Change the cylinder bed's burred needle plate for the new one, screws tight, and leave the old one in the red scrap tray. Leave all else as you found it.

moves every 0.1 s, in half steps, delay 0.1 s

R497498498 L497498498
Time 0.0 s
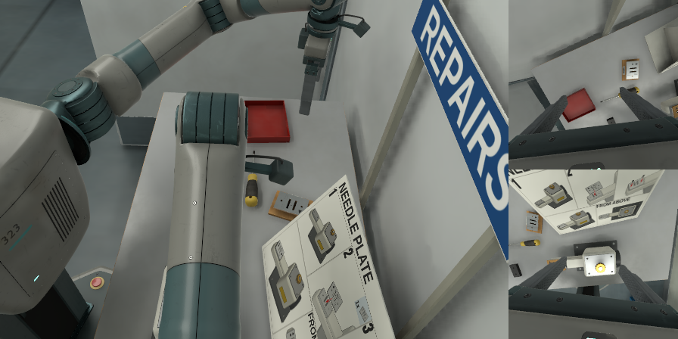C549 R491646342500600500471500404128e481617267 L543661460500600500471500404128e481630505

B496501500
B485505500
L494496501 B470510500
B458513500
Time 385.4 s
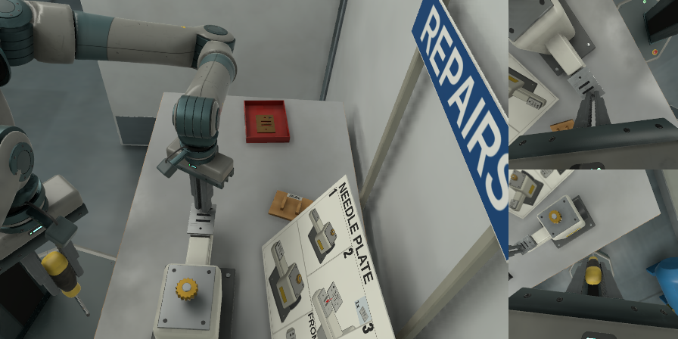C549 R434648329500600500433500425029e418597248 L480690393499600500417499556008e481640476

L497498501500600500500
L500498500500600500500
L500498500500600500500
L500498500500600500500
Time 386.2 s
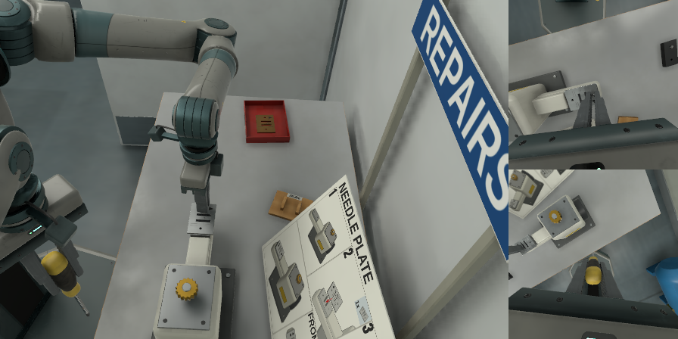C549 R434648329500600500433500425029e418597248 L480690394500600501515499599008e482636476

L499498502498600499500
L499498502498600499500
L499498502500600500500
L499498502501582498500
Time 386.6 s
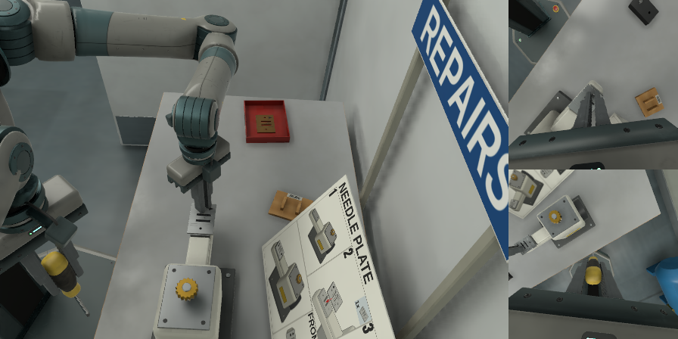C549 R434648329500600500433500425029e418597248 L480690394500600500573499568008e482634477

L499498502501550498500
hold
hold
hold
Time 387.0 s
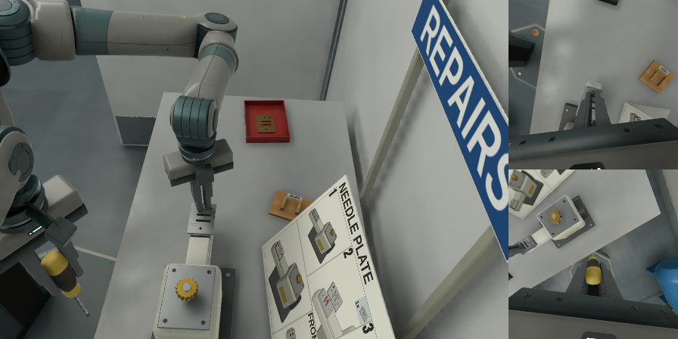C549 R434648329500600500433500425029e418597248 L480690394501600501593499537008e482633477

hold
L497498501500500500507
hold
hold
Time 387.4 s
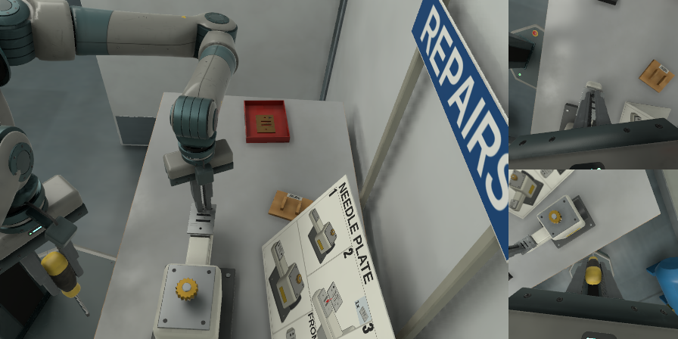C549 R434648329500600500433500425029e418597248 L480690394501600501593499537015e482633477

hold
hold
L498498499500478500500
L500498500500438500500
L499498502500402500500
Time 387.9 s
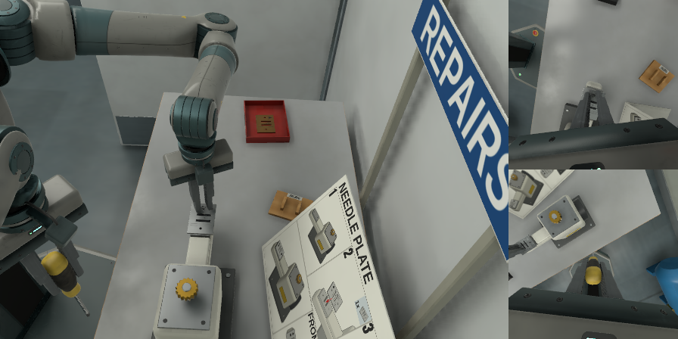C549 R434648329500600500433500425029e418597248 L480690394501600501592499539015e483633477

L497498501500382500500
L497500501500376500500
L497500501500376500500
L497498501501376498500
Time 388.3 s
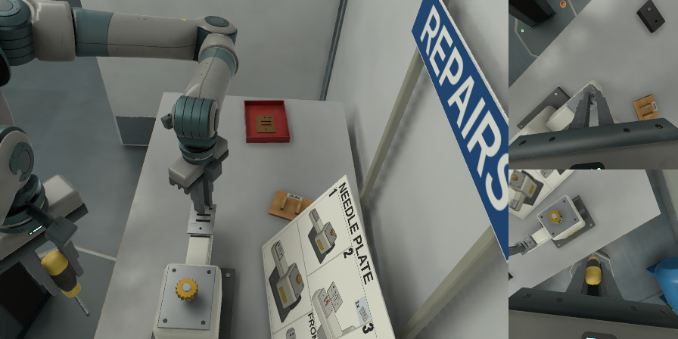C549 R434648329500600500433500425029e418597248 L480690394500600501559499581015e482635477

L497498501501374498500
L498498499501374498500
L500498500498374499500
L500498500498376499500
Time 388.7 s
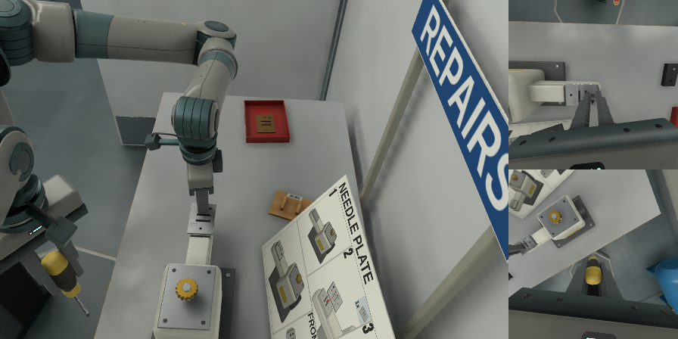C549 R434648329500600500433500425029e418597248 L480690394500600501479499598015e482638476

L499500502500376500500
L497498501500376500500
L497498501500374500500
L497498498500374500500
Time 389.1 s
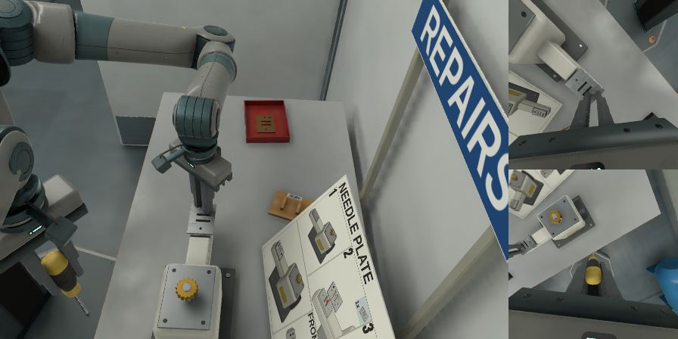C549 R434648329500600500433500425029e418597248 L480690394499600500418499558015e481641476

L498498499500374500500
L498498499500376500500
L497498501500404500500
L497500501500446500500
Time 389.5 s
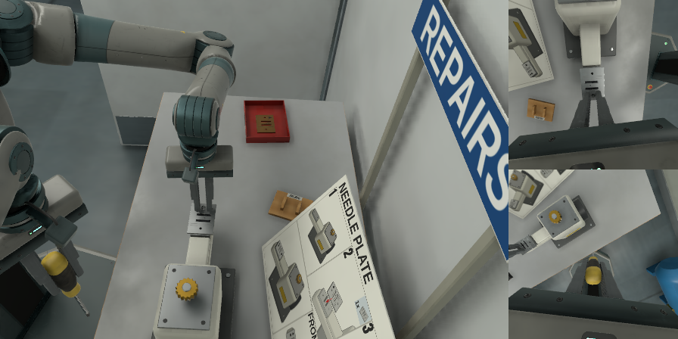C549 R434648329500600500433500425029e418597248 L480689393499600500401499487015e480644475

L499498502500478500500
hold
hold
hold
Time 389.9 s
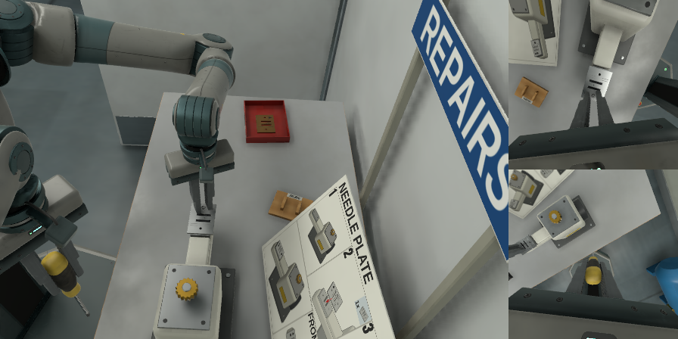C549 R434648329500600500433500425029e418597248 L480690393499600500407499463015e480645475

L497498501500500500494
hold
L497498501500500500497
hold
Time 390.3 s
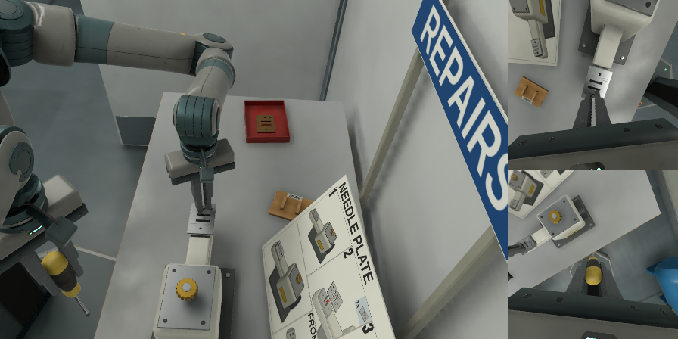C549 R434648329500600500433500425029e418597248 L480690393499600500407499463008e480645475

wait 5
L497498501500510500500
L497498501500540500500
L497498501500572500500
L498498499500592500500
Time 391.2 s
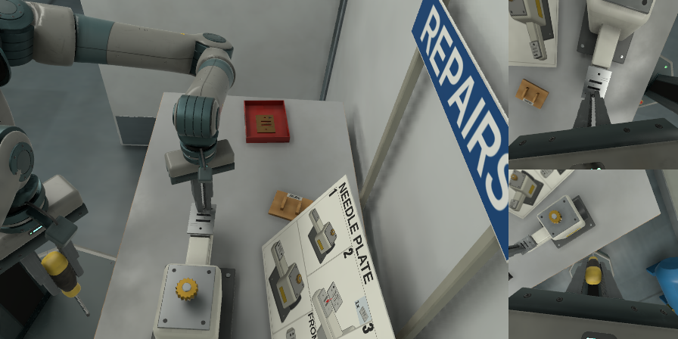C549 R434648329500600500433500425029e418597248 L480690393499600500405499470008e480645475

L498498499500598500500
L498498499500600500500
L497498501500600500500
L497498501500600500500
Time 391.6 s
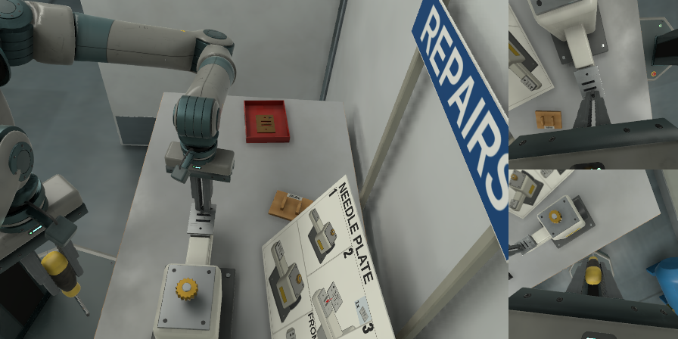C549 R434648329500600500433500425029e418597248 L480690393499600500403499525008e480643476

L497498501500600500500
L497498501500600500500
L497498501500600500500
L498498499500600500500
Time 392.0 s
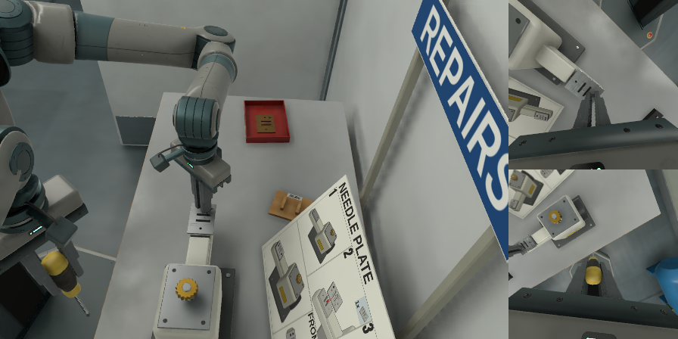C549 R434648329500600500433500425029e418597248 L480690394499600501434499575008e481640476

L498498499500600500500
L498498499500600500500
L499498502500600500500
L499498502498600499500
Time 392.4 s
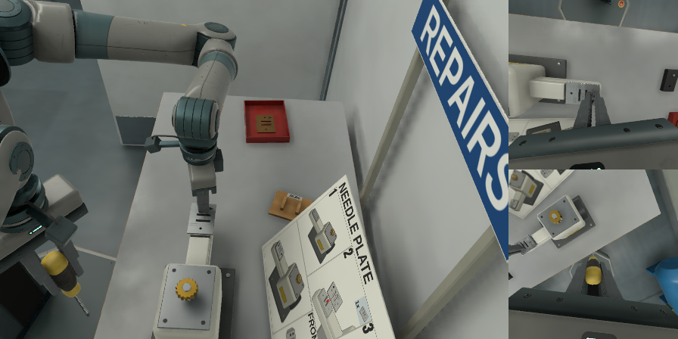C549 R434648329500600500433500425029e418597248 L480690394500600501488498599008e482638476

L499498502498600499500
L499498502500600500500
L499498502500600500500
L497498501500600500500
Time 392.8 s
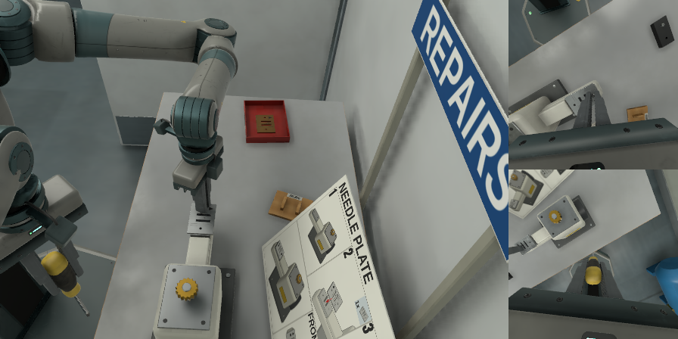C549 R434648329500600500433500425029e418597248 L480690394501600501540499592008e482636477

L498498499500600500500
L498498499500590500500
L498498499500560500500
hold
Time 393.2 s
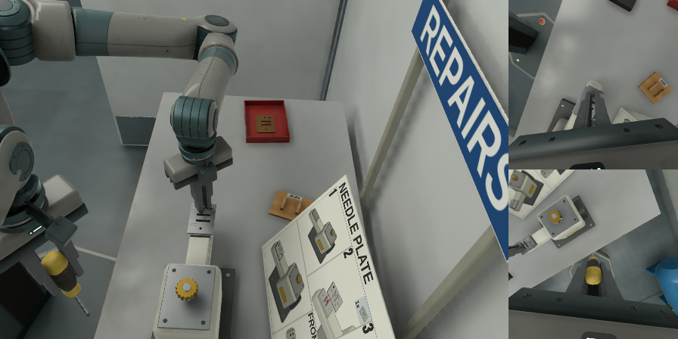C549 R434648329500600500433500425029e418597248 L480690394501600501584499554008e482634477

hold
hold
hold
L497498501500500500507
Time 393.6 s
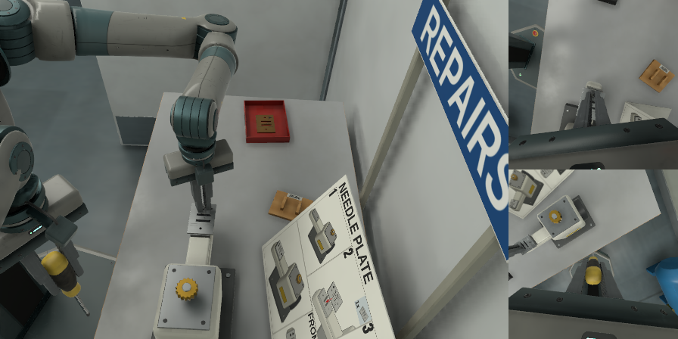C549 R434648329500600500433500425029e418597248 L480690394501600501593499537008e482634477

hold
hold
hold
hold
L499498502500488500500
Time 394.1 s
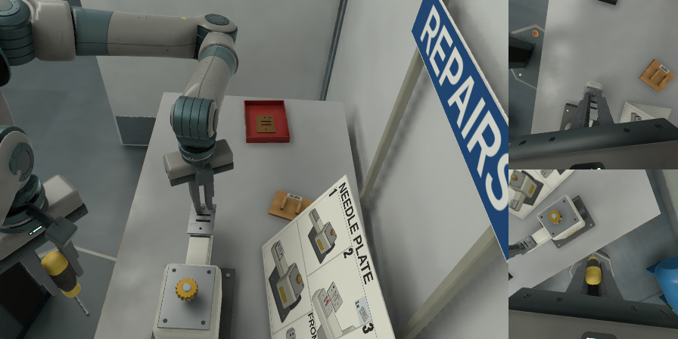C549 R434648329500600500433500425029e418597248 L480690394501600501593499537015e482634477

L499498502500450500500
L497498501500412500500
L497498501500386500500
L498500499500378500500
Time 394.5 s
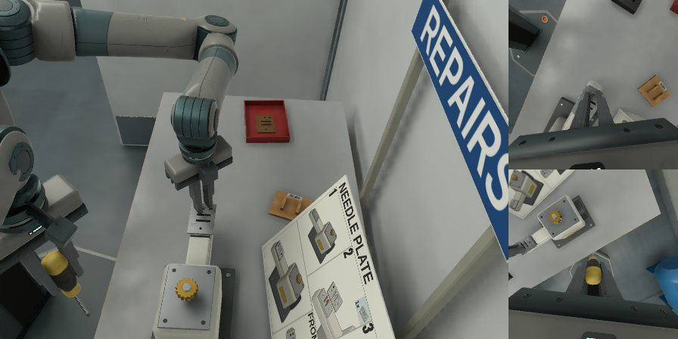C549 R434648329500600500433500425029e418597248 L480690394500600501576499565015e482635477

L500498500500376500500
L497498501501376498500
L497498501501374498500
L497498501501374498500
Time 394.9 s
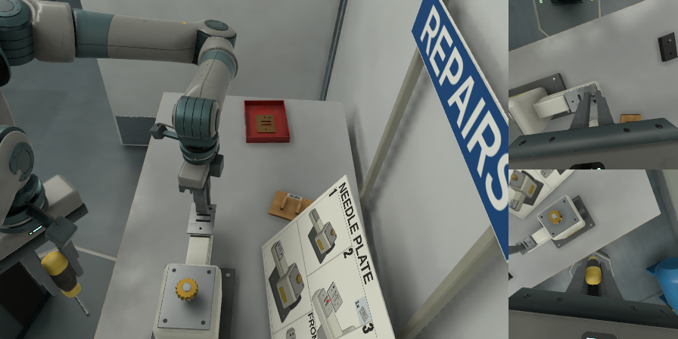C549 R434648329500600500433500425029e418597248 L480690394500600501513499599015e482637477

L498498499498374499500
L498500499500376500500
L499500502500376500500
L499498502500374500500
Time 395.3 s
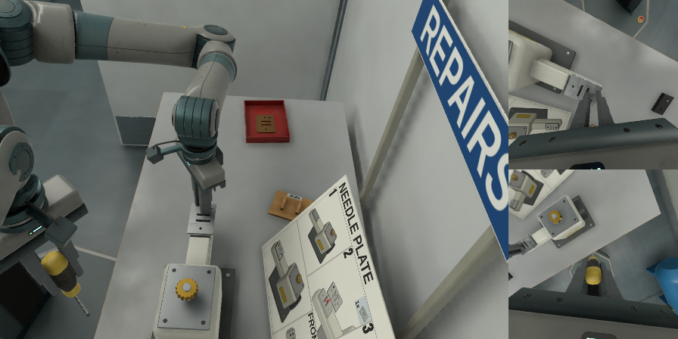C549 R434648329500600500433500425029e418597248 L480690394499600501442499581015e481640476

L497498501500374500500
L497498498500374500500
L498498499500376500500
L498498499500376500500
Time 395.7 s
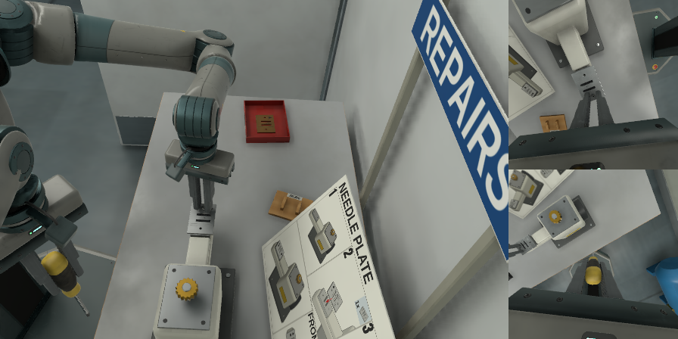C549 R434648329500600500433500425029e418597248 L480690393499600500402499520015e480643476

L497498501500394500500
L499498502501432498500
L499498502
hold
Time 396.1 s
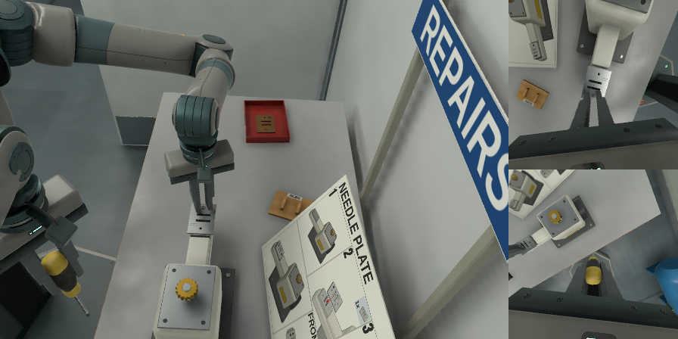C549 R434648329500600500433500425029e418597248 L480690394500600500406500465015e480646475

hold
hold
L497498501500500500494
hold
L497498501500500500496
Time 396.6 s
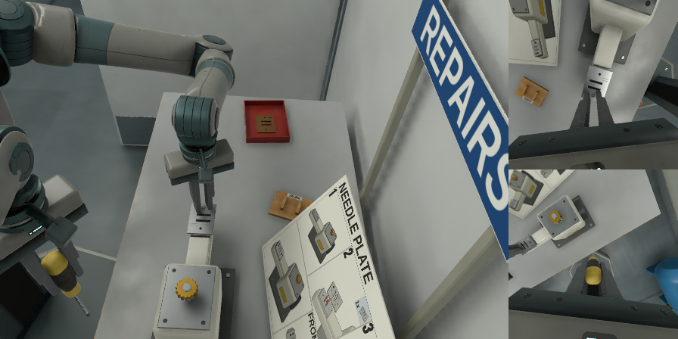C549 R434648329500600500433500425029e418597248 L480690394500600500407500463011e480646475

hold
L497498501500500500497
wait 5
L497498501500514500500
L497498501500542500500
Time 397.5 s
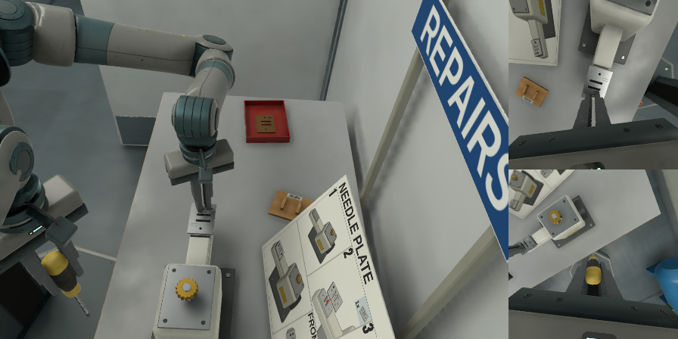C549 R434648329500600500433500425029e418597248 L480690394500600500407500464008e480646475

L497498501500568500500
L497498501500584500500
L497498501500590500500
L498498499500592500500
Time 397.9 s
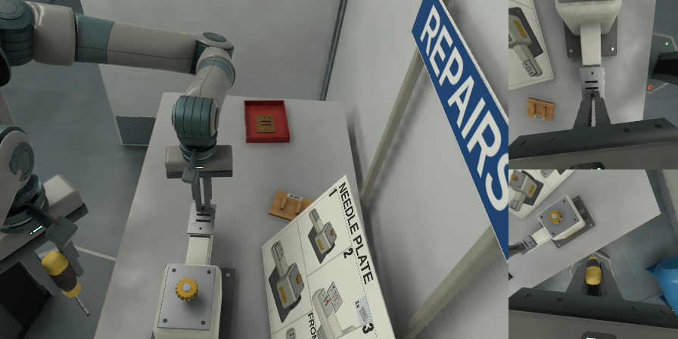C549 R435648329500600500433500425029e418597248 L480690394500600500400500502008e480645475

L498498499500590500500
L498498499500590500500
L499498502500590500500
L499498502500578500500
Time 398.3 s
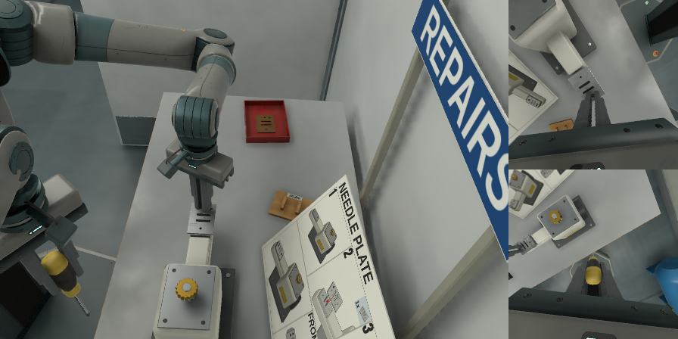C549 R434648329500600500433500425029e418597248 L480690394500600500415500553008e481642476

L499498502500550500500
hold
hold
hold
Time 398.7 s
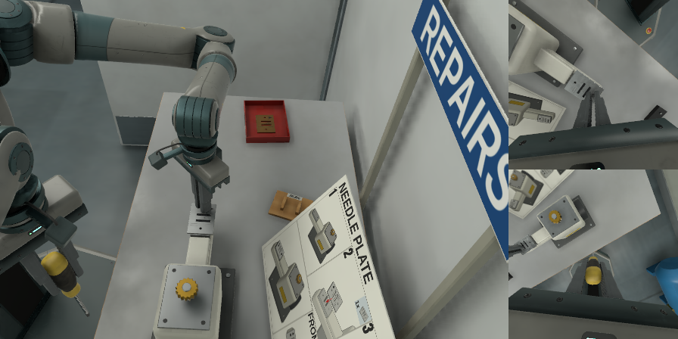C549 R434648329500600500433500425029e418597248 L480690394500600500434500575008e481641476

hold
L497498501500498500507
hold
hold
L498498499
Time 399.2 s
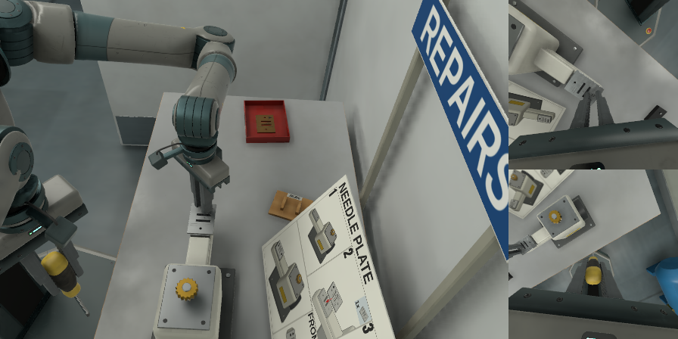C549 R434648329500600500433500425029e418597248 L480690394500600500434500575015e481641476

hold
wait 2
L499498502500500500494
hold
L499498502500500500497
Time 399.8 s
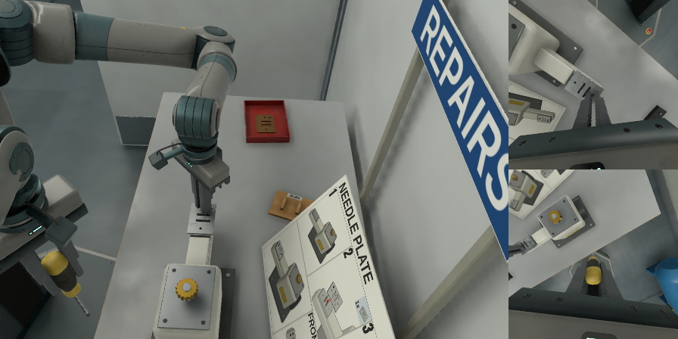C549 R434648329500600500433500425029e418597248 L480690394499600500434499575008e481641476

hold
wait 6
L498498499501506498500
L498498499500518500500
L498498499500530500500
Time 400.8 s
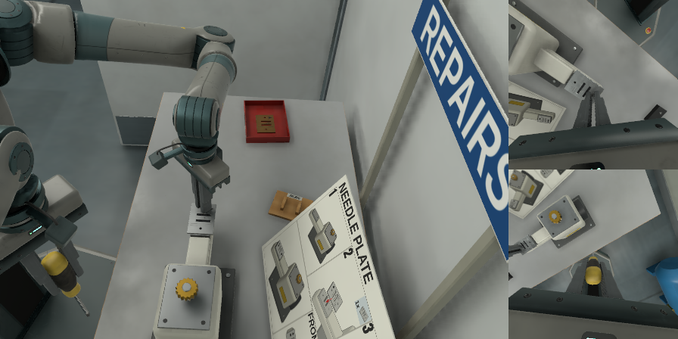C549 R434648329500600500433500425029e418597248 L480690394500600501435499576008e481641476

L497498501500536500500
L497498501500538500500
L497498501500540500500
L497498501500540500500
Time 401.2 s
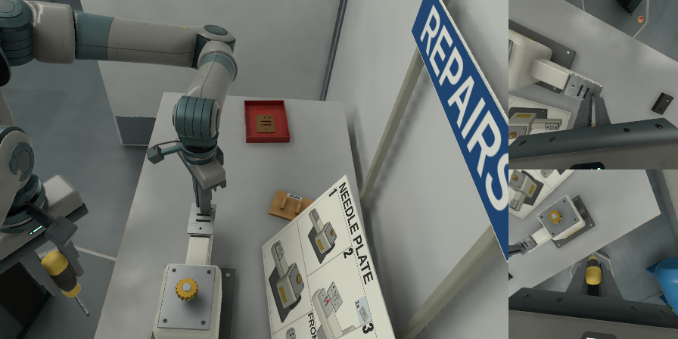C549 R434648329500600500433500425029e418597248 L480690394499600501452499588008e481640476

L497498501500540500500
L497498501500538500500
L497498501500538500500
L497498501500538500500
